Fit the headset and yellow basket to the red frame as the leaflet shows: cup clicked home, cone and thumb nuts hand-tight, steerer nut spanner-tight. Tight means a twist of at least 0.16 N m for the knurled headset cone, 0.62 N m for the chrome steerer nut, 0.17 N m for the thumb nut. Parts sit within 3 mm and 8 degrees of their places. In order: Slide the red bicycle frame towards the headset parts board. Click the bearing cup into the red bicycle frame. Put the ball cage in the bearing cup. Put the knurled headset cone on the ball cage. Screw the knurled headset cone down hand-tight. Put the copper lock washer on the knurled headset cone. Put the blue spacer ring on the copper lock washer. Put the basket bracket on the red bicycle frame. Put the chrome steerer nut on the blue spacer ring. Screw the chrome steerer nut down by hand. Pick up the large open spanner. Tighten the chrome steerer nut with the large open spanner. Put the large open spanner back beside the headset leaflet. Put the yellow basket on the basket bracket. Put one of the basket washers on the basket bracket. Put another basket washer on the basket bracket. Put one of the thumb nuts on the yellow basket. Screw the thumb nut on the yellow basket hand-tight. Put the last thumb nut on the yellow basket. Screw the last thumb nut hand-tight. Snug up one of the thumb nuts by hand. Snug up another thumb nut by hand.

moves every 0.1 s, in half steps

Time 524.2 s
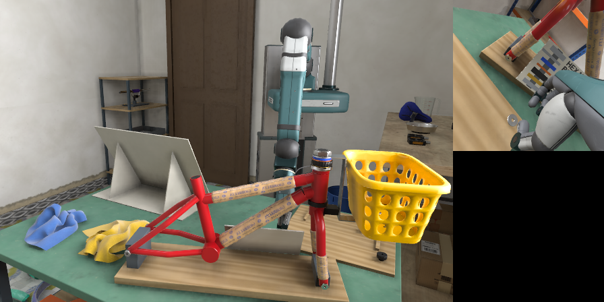C515 R540611461500600500475500403015t518526607i517568608m506543574e551475520

R499540496
R499544496
R500538498
R500528500
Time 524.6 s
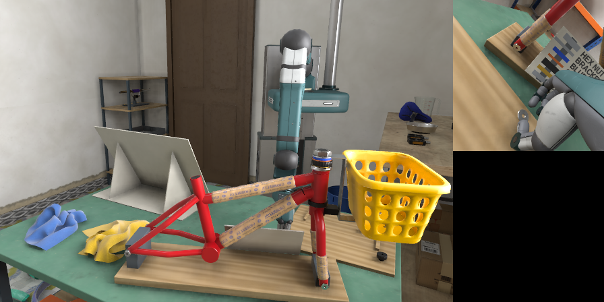C515 R540619461500600500475500403015t518526607i517568608m506543574e550483518

R500514500
hold
R500502500
hold
Rt499500499
hold
Rt500504500i501495501
hold
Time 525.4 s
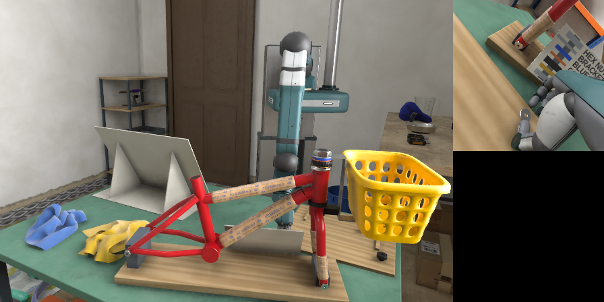C515 R540620461500600499475499403014t517526606i517567607m506543574e550484518

hold
Rt500503500i500495500
Rt500502500i500495500
Rt500502500i500495500
